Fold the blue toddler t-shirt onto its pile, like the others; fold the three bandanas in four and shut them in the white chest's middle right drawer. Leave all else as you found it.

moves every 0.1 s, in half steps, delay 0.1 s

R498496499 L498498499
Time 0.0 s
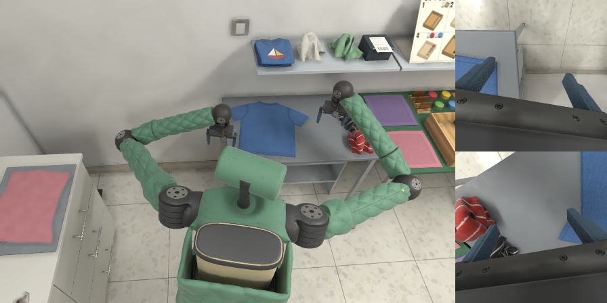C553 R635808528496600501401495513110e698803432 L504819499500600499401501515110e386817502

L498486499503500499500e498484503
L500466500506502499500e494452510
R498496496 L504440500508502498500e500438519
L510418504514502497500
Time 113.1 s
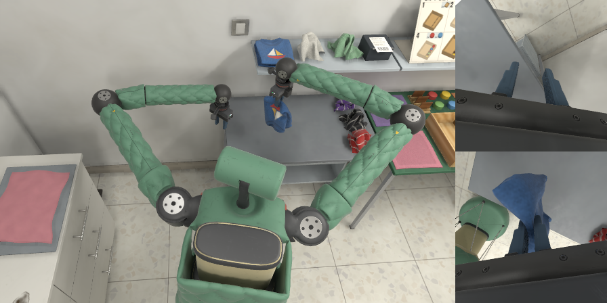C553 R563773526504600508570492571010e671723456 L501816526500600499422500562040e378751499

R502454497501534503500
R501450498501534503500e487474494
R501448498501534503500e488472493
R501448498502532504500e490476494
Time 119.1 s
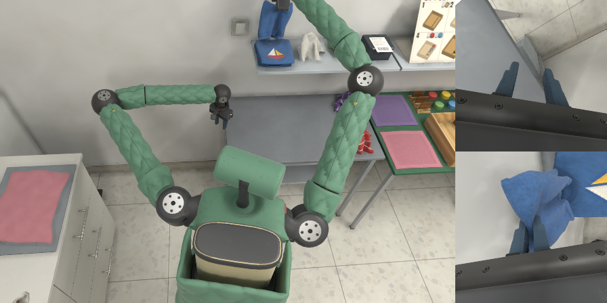C553 R560700603496586550508550414009e622688465 L501816526500600499422500562040e378751499

hold
hold
hold
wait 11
R502496501506500501500
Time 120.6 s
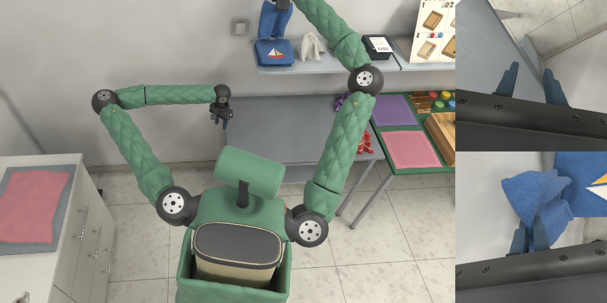C553 R560700603496586550508550414009e622688465 L501816527500600499422500562040e378751499

R501498506513500501500
R502498508520500503500e510504499
R500500507524500503500
R500500507527500502500
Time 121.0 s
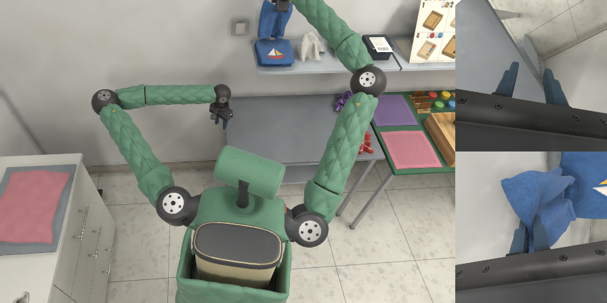C553 R560700605495582557508557418008e624688464 L501817527500600499422500563040e378751499

R500502507529500502500
R500504504528500503500
R502506501527500502500
R504506498527500502500
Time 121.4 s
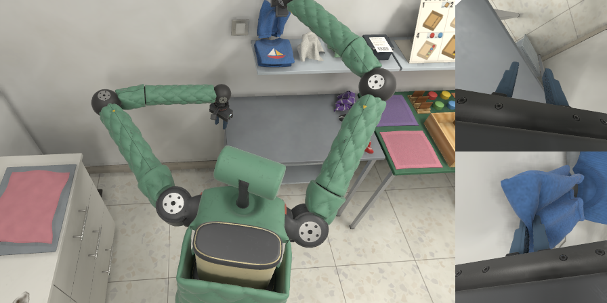C553 R560701607494569573507573432008e630686459 L501816526500600499422500562040e378751499

R503508495527500502500
R501510494528500503500
R502512492527500502500
R502510489521500501500
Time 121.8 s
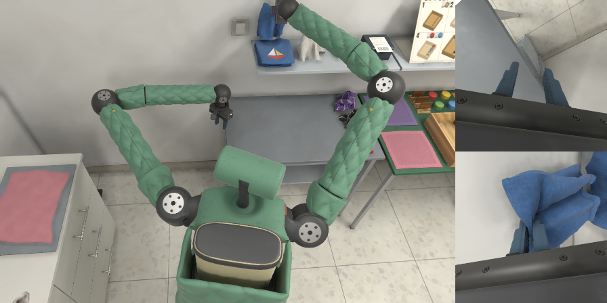C553 R560703607493552585505585448008e635685453 L501816526500600499422500562040e378751499

R504506490516500501500e511516509
R503502495
hold
hold
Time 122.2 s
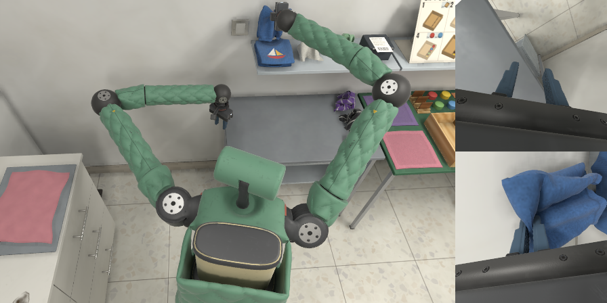C553 R560705606493542591505591458008e638685451 L501817526500600499422500562040e377751499

hold
hold
hold
R505496496
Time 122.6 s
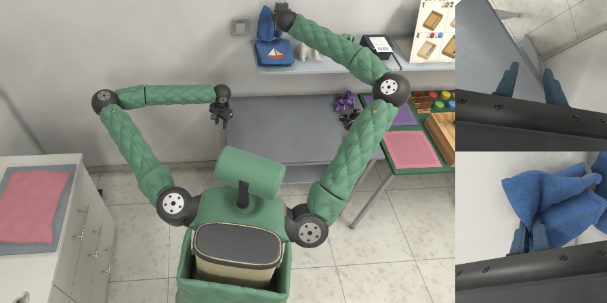C553 R560705606493542590505591458008e638685451 L501816527500600499422500563040e378751499

hold
hold
hold
hold
R501498506502498501500
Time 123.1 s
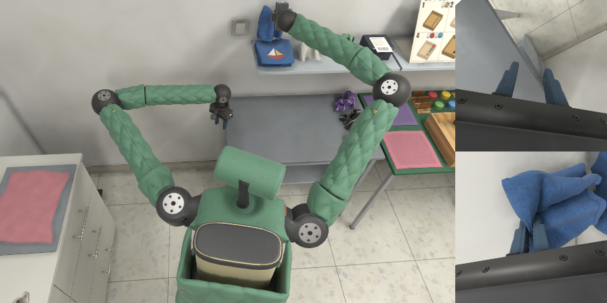C553 R560705606493542590505591458008e638685451 L501816527500600499422500563040e378751499

R501500514
R499504521502500501500
R497506520
R498512508
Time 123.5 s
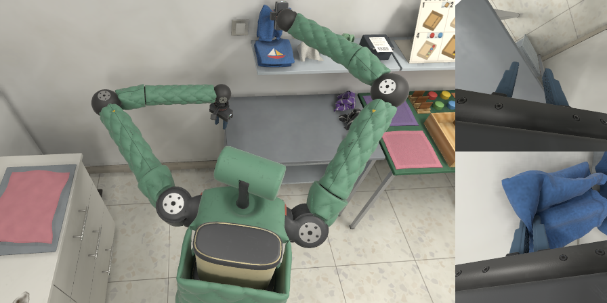C553 R560706609492542591505591459008e638687454 L501816527500600499422500562040e378751499

R501516494e509526524
R505514484e517532522
R505510480e518528516
R501504475e513518510
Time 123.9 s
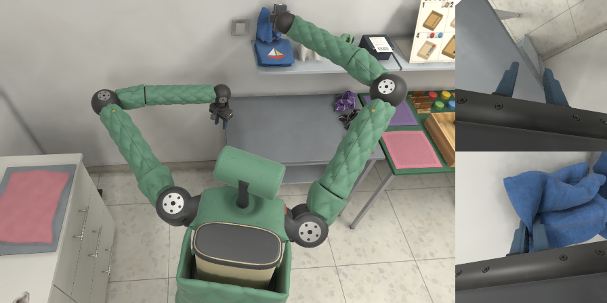C553 R560710609493541591505591459008e640690455 L501816526500600499422500563040e378751499

R502500471e511508502
R504498467
R507496466
R506498468
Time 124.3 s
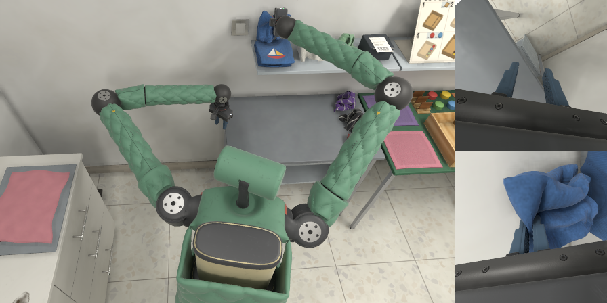C553 R560711604493541591505591459008e644690453 L501816527500600499422500562040e377751499

R504502470
R503506472
R503506472e517518506
R504506470e521526511
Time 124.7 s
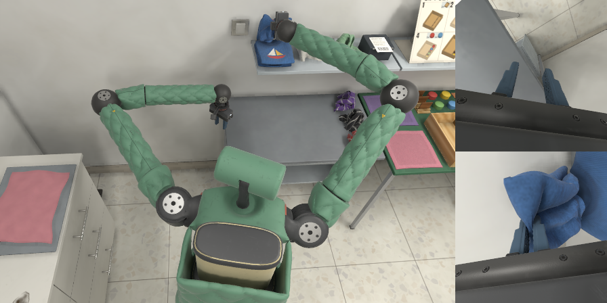C553 R560712598493541591505591459008e647690450 L501816527500600499422500562040e378751499

R506508471e521528511
R505510473
R504508474
R504508474
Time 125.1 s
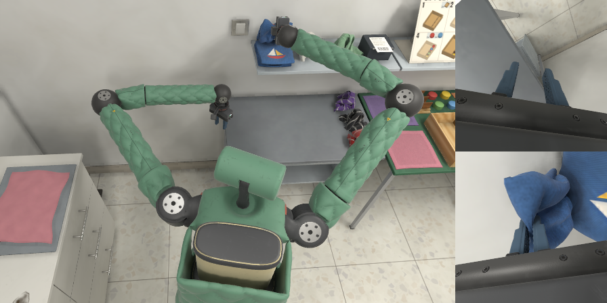C553 R561714592493541591505591459008e653694449 L501817527500600499422500563040e378751499

R502510473
R501512475
R503514476e516526512
R505516477e520534517
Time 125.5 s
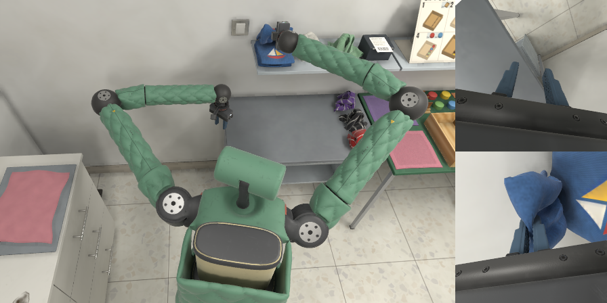C553 R561717587493541591505591459008e656695447 L501816526500600499422500562040e377751499

R504516479e518532516
R502512482e510522514
R502506485
R501502491
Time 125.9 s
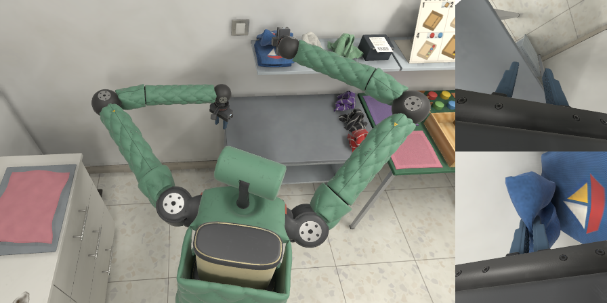C553 R562721583493541591505591459008e660700447 L501817527500600499422500562040e378751499

R500498496
hold
hold
hold
hold
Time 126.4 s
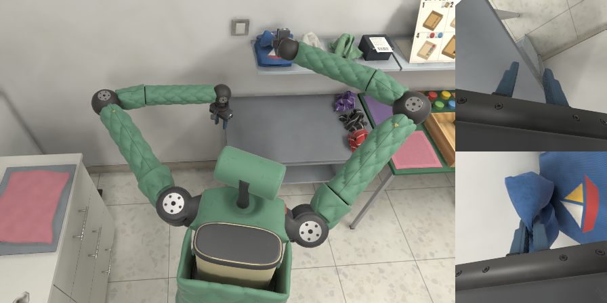C553 R562721582493541591505591459008e661700447 L501816527500600499422500562040e378751499

R499496497
hold
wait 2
R503502495
R504508490
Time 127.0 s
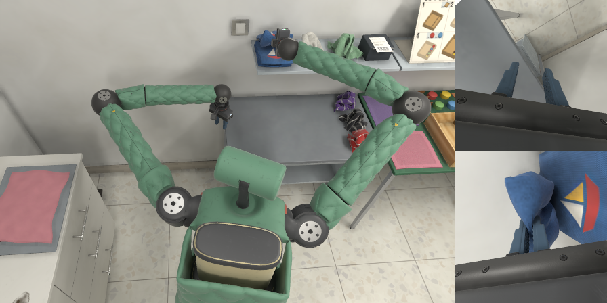C553 R561721582493541591505591459008e661700447 L501816527500600499422500562040e378751499

R504512486
R504516482502500501500e514530516
R504520482503500499500e518540520
R507522485e516540519
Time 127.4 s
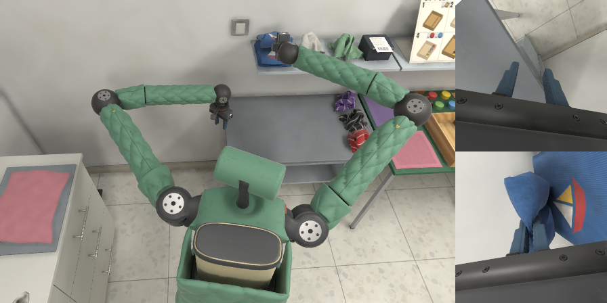C553 R562725579493541591505591459008e663703447 L501816526500600499422500562040e378751499

R504520486e513538520
R501520487502500501500e512538522
R500520488e512540522
R502522489503500499500e512540522
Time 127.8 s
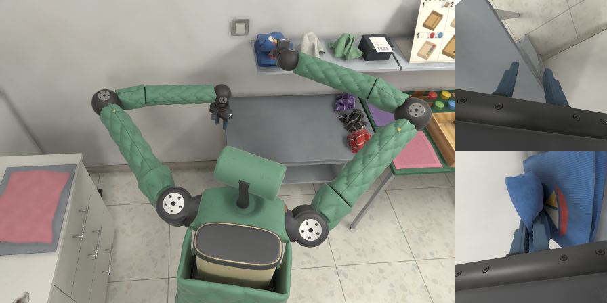C553 R562730577493540591505592460008e667710449 L501816527500600499422500562040e378751499

R502522489503500499500e512540522
R501520491e510540522
R501518494502500501500e508540521
R500512496e505534519
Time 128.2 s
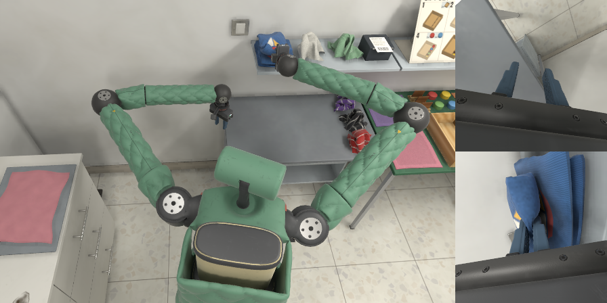C553 R563736575493539592505592461008e670717452 L501817526500600499422500562040e378751499

R500504496e502522515
hold
hold
hold
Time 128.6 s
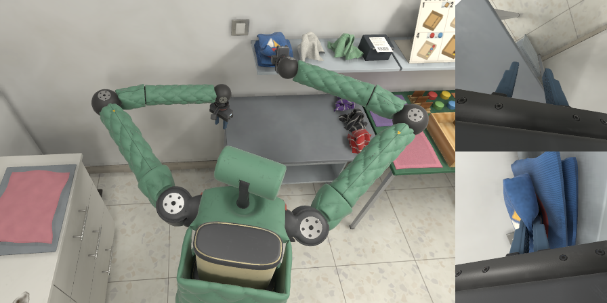C553 R563737575493538592504592462008e672721453 L501816526500600499422500563040e378751499

R498494499500500500514e496514514
R498488499500500500517e497520517
R499488490e501524514
R500490477500500500512e508526510
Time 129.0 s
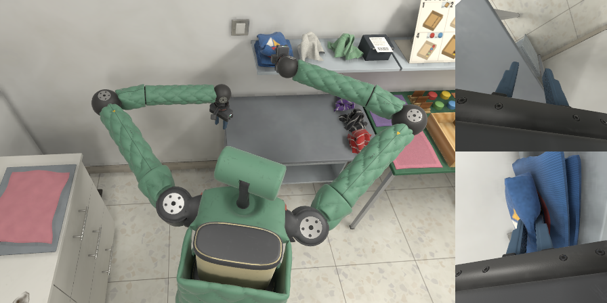C553 R563735575493538592505592462022e672722454 L501817527500600499422500562040e378751499

R502494459e515534507
R505492447e520538503
R507492443
R506492448497500501506
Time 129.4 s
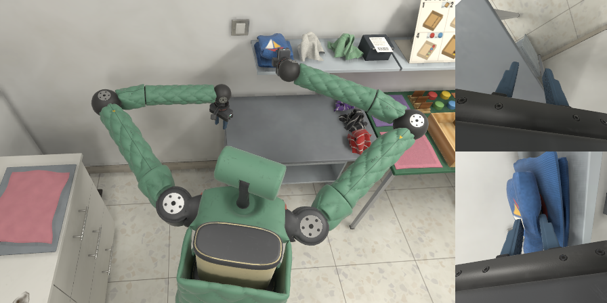C553 R563734567493539592505592462027e675728454 L501816526500600499422500563040e378751499

R505490454496500500500
R507486462493500496512
R510476469490498494500e503484483
R512466470487496494512e503478480
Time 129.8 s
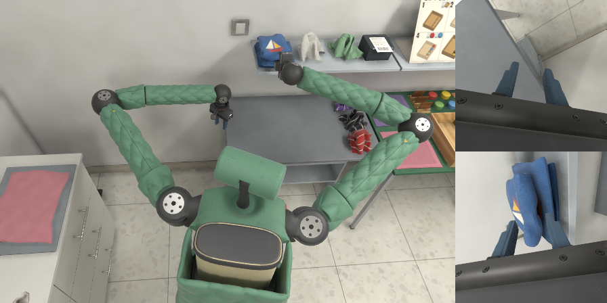C553 R564732557493542590506591458045e678728450 L501816526500600499422500562040e377751499

R514458473487496494500e499478483
R516452477485498493511
R516450482485498493500
R516450486486496492508
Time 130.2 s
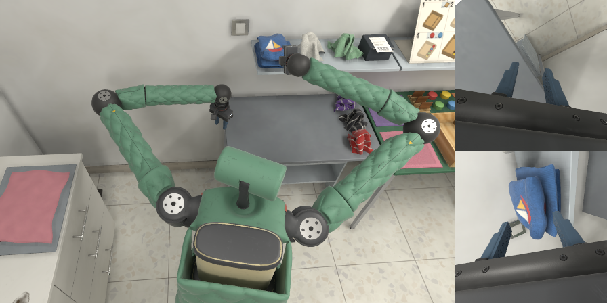C553 R567724552493552585512585449068e679722444 L501816526500600499422500562040e378751499

R515454491486496492500
R514456492486496492507e488478500
R513456494485494491500e486478501
R515454495483492490507e483480504
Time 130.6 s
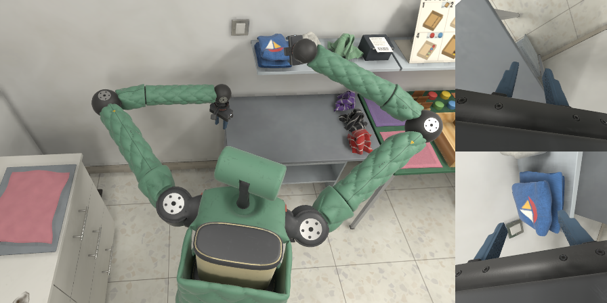C553 R571714551494561579519579441083e677717442 L501816527500600499422500562040e378751499

R517456496484494492500
R515456498484494492507
R516454501485494491500
R515454502485494491503
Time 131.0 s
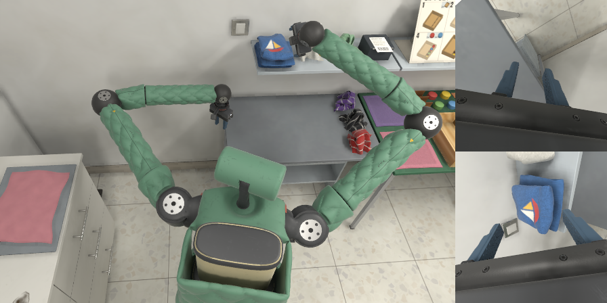C553 R574705551494571570527569433097e674712441 L501816526500600499422500562040e378751499

R512462503488494493500
R511474502491496495500
R507486500
hold
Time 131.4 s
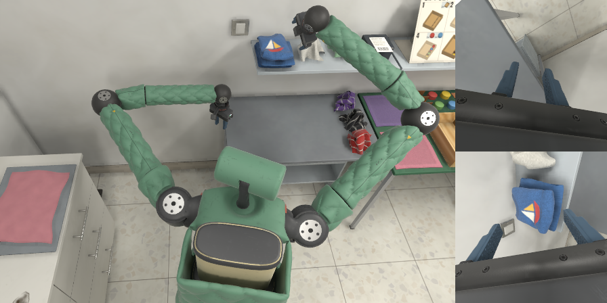C553 R577698552495577564533561428100e671709443 L501816527500600499422500563040e378751499

hold
hold
hold
R498498499
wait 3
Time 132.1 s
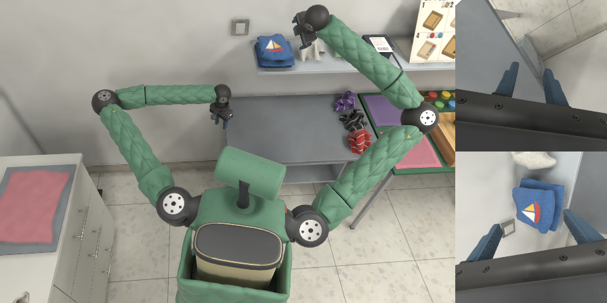C553 R577698552496577564533561428100e670708443 L501816526500600499422500562040e378751499

R500508496506500499500
R501522494510498499500
R504536490515498498500e526526492
R507544488520498498500e533532485
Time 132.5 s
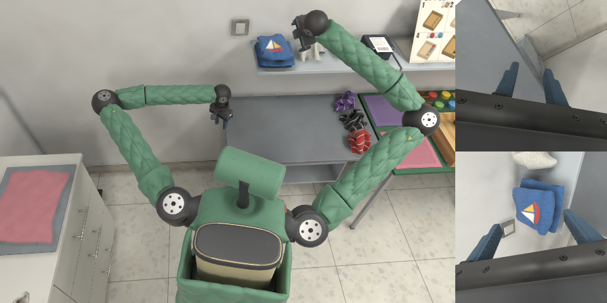C553 R577702552496574567534565432100e672710443 L501816526500600499422500562040e378751499

R506548487524498499500e536538484
R506548487524498499500
R505550489524498499500
R505552489522498499500
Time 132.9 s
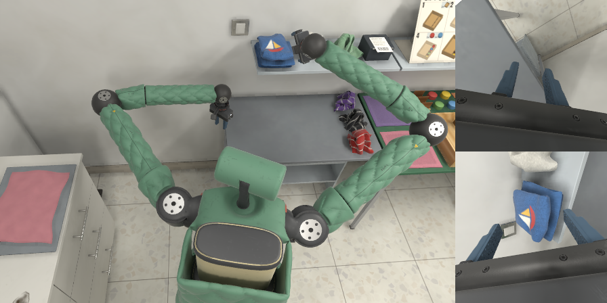C553 R578713550496561579536575444100e680717437 L501816526500600499422500562040e378751499

R504550486522498499500
R502550485523498498500e530542490
R501548487523498498500e526540492
R501548487522498499500e525544494
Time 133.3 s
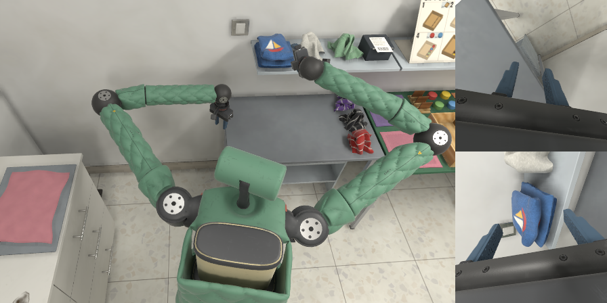C553 R579724547495546588537583458100e687725434 L501816527500600499422500562040e378751499

R502540489519498500500e517538499
R502528492514498499500
R500514496
hold
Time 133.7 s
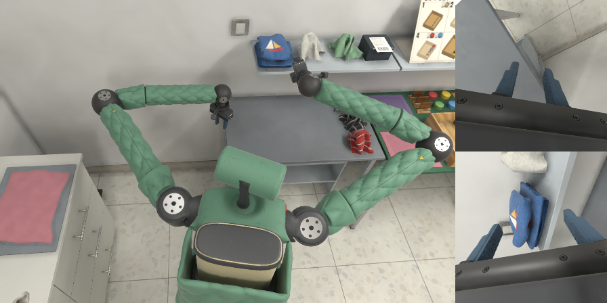C553 R579732545494535593538587469100e691733432 L501816526500600499422500562040e378751499

hold
R498496496
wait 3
R498496496
hold
hold
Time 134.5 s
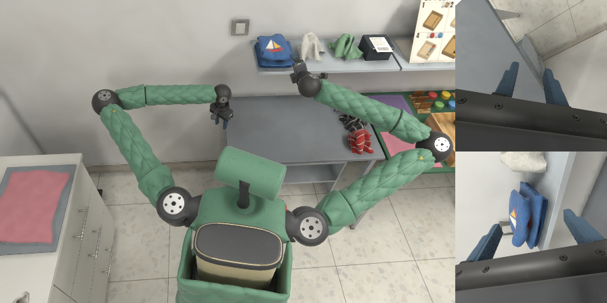C553 R579732545494535593538587469100e691733432 L501816526500600499422500562040e378751499

hold
R496492500501498494500
R493486500504496486503
R489478503505494480503
R485472505506492475496
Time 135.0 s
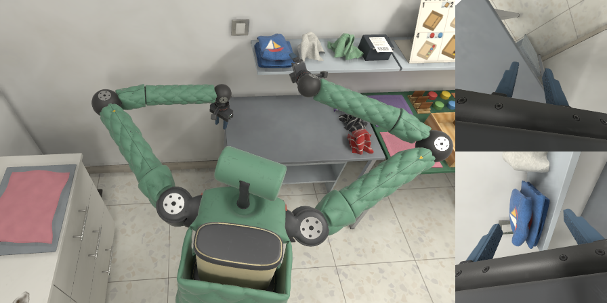C553 R579731545495535594543586471100e691732432 L501816526500600499422500562040e378751499

R481472507506492471500e482474515
R481474507506492471492e480474513
R483474508506492471500e482478515
R484478511506492471500e481482516
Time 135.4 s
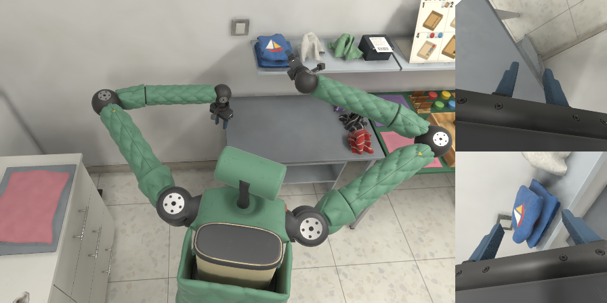C553 R575726547496532595561576477095e688727433 L501816526500600499422500562040e378751499

R483480513506492471500e482482517
R483484513505492473497e482484517
R482488515506492471500e481484519
R482492515508492472500e481488519
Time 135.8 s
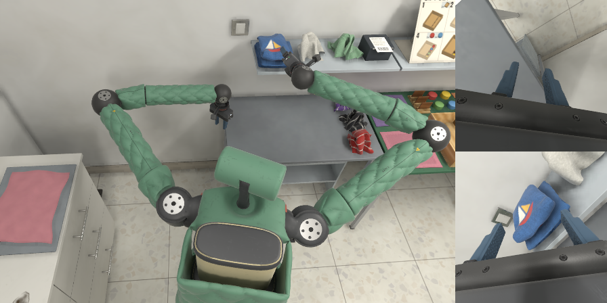C553 R571722551496529596577561484092e684722435 L501816527500600499422500562040e378751499

R481492516508492472500e480486521
R481492519506494471500
R481494523506494471500
R480496528508494472496
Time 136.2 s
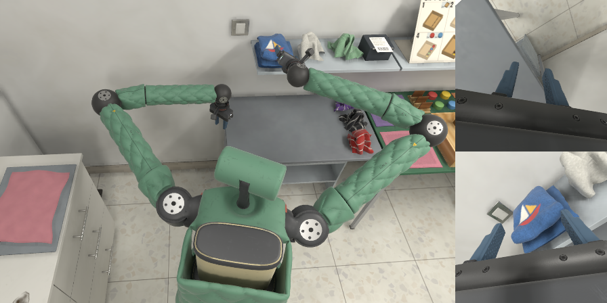C553 R567721555497525597590544492092e680717438 L501816526500600499422500562040e378751499

R480496532508494472500e472486527
R480494532508494472495e470484526
R481494535506494471500e470486529
R484494537508494472500e472490530
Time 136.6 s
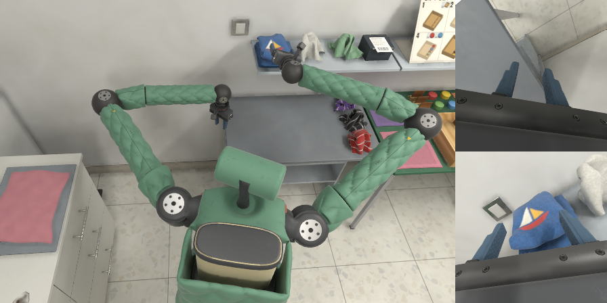C553 R563721562497520598597523498087e675714442 L501817527500600499422500562040e378751499

R486496538508494472500e473490528
R488498542506494475500e472494530
R491506546505496484500e474504535
R495516551505498491500e477516542
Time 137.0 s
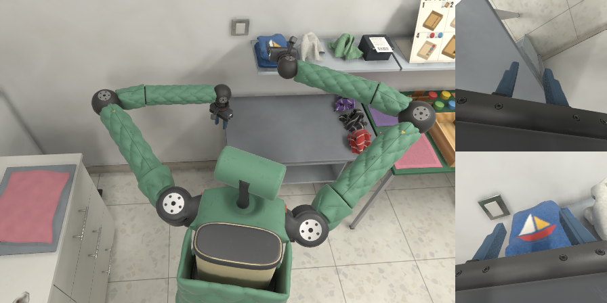C553 R559720572497516599600503503087e669710447 L501816527500600499422500563040e378751499

R497518543503500495500e481518538
R500514531502500497500e486516531
R501506514e492512521
hold
